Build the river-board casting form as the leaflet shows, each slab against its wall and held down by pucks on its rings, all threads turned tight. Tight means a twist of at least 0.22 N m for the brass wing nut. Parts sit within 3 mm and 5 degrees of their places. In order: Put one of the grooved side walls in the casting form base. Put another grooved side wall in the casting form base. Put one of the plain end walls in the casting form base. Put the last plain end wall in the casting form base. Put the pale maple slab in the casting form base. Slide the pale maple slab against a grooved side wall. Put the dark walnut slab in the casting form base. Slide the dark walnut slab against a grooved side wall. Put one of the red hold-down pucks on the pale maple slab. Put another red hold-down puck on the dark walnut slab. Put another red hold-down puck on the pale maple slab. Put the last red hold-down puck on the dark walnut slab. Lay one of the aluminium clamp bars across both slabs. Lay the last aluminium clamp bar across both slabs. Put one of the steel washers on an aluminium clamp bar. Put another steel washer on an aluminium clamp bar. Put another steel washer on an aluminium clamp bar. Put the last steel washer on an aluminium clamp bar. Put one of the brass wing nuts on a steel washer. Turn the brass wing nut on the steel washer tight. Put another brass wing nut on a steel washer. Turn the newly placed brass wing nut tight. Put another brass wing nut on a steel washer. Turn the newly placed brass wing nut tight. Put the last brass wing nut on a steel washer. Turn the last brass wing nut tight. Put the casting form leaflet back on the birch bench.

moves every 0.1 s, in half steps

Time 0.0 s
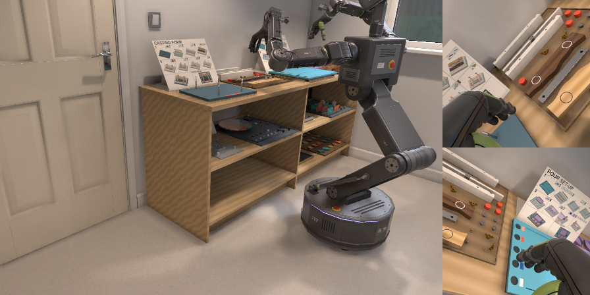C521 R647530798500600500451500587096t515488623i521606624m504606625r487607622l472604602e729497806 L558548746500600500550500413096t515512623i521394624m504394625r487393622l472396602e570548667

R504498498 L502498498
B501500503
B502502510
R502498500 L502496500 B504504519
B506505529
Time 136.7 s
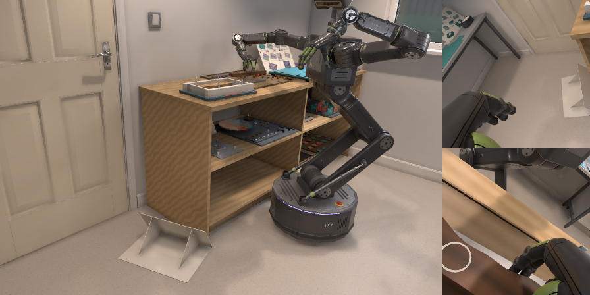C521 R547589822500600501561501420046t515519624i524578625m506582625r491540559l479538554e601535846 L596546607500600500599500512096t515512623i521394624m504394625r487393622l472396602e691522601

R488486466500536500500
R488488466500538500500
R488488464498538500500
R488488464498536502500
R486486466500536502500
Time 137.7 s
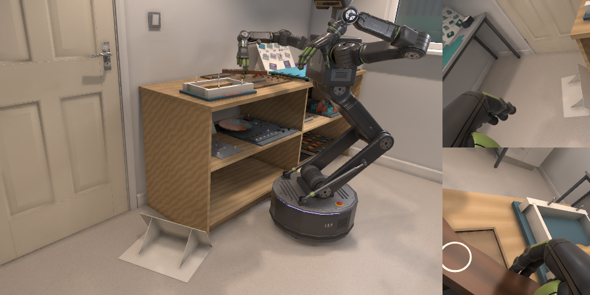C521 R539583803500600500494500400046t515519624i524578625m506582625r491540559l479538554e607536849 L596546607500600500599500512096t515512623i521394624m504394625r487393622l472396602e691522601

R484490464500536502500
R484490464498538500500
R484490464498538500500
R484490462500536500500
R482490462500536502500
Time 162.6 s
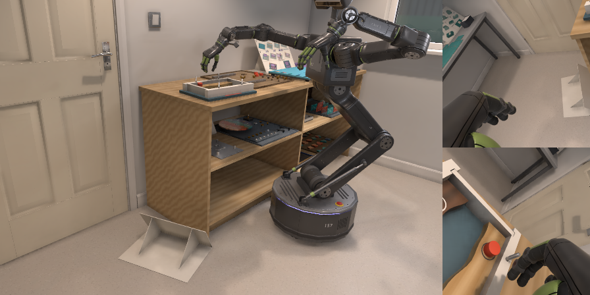C521 R486575749484597516422498437038t515521624i524573625m506574625r490540566l479539559e565526807 L596547606500600500599500512096t515512623i521394624m504394625r487393622l472396602e691522601

R558500593496506496500e552502592
R560502593496506496500e557504587
R560502593496506496500
R558502593496504496500
R558502593496504496500
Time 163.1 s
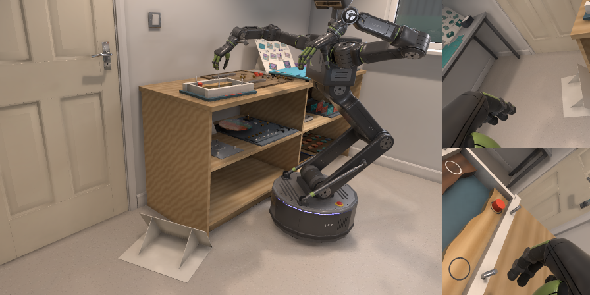C521 R503575774487598514419498441038t515521624i524573625m506574625r490540566l479539559e582528831 L596547606500600500599500512096t515512623i521394624m504394625r487393622l472396602e691522601

R558504593497506494500
R559506591497506494500
R557506591496504496500
R557506591496504498500
R559506591496506496500
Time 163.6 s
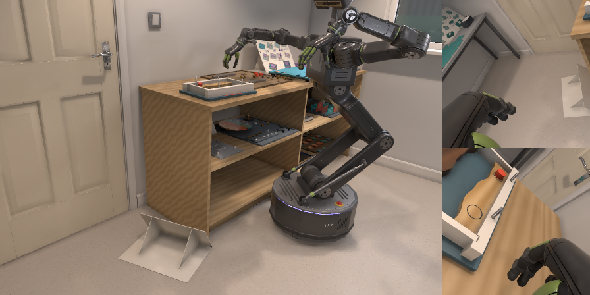C521 R519577799491599511416498445038t515521624i524573625m506574625r490540566l479539559e604535847 L596546606500600500599500512096t515512623i521394624m504394625r487393622l472396602e691522601

R559506591496506496500
R557508591496504496500
R557508589496504496500
R555506588496504498500
R557508589496504496500e574526506
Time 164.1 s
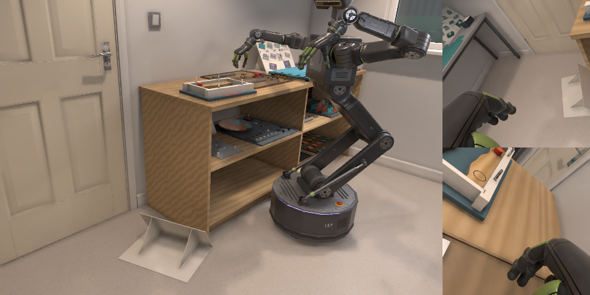C521 R533579822494599508414499449038t515521624i524573625m506574625r490540566l479539559e627541854 L596546607500600500599500512096t515512623i521394624m504394625r487393622l472396602e691522601

R557510589496504496500e568528503
R557508589496504498500e564530499
R557508591496504496500
R555508588496504496500
R555510588496504498500
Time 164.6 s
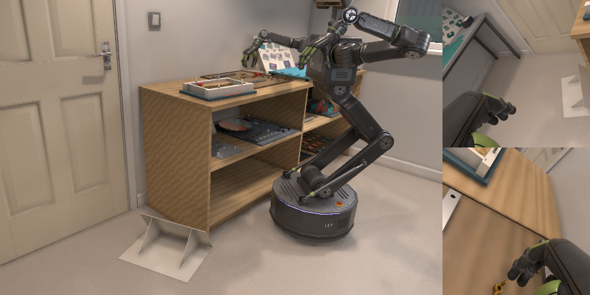C521 R552582849497600504412499452038t515521624i524573625m506574625r490540566l479539559e644548854 L596546607500600500599500512096t515512623i521394624m504394625r487393622l472396602e691522601

R555508588496504498500
R555508586496504496500
R553506584498504496500e517514496
R545508571498504498500
R532514554
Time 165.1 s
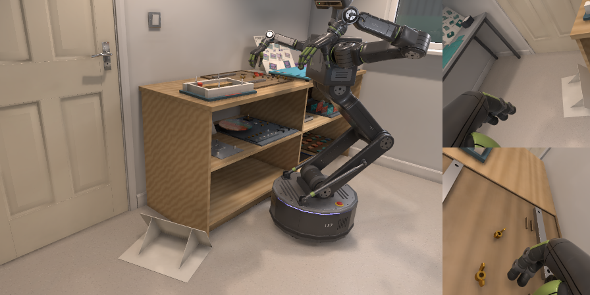C521 R566584871499600501410499456038t515521624i524573625m506574625r490540566l479539559e651552852 L596546607500600500599500512096t515512623i521394624m504394625r487393622l472396602e691522601

R520516534
R508518515500500498500
R502514502
R498506498
hold
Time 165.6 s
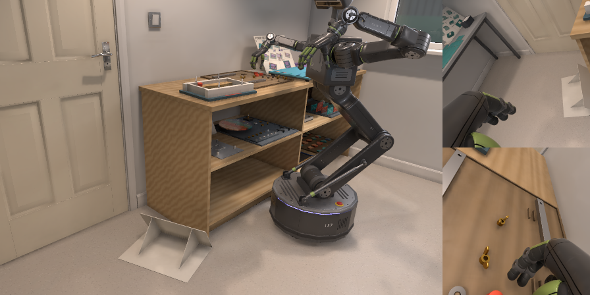C521 R568588874499600501410500456038t515521624i524573625m506574625r490540566l479539559e652552852 L596546607500600500599500512096t515512623i521394624m504394625r487393622l472396602e691522601

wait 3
R496500498
R494500495
hold
R498498498
hold
hold
